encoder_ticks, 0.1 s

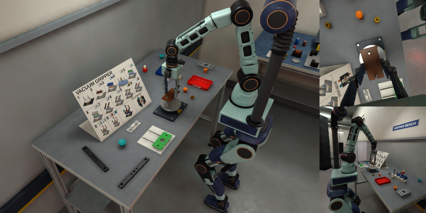R joints -30 13 -3 115 1 53 -64, 394 184 982, 0 0 -100, -100 -1 0, 55. Torso joints 330. Base. Camera -167 1172 1857, 41 -63 -65, -84 -54 0
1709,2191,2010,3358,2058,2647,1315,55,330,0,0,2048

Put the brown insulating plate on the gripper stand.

1712,2218,2013,3380,2060,2596,1313,45,330,0,0,2048
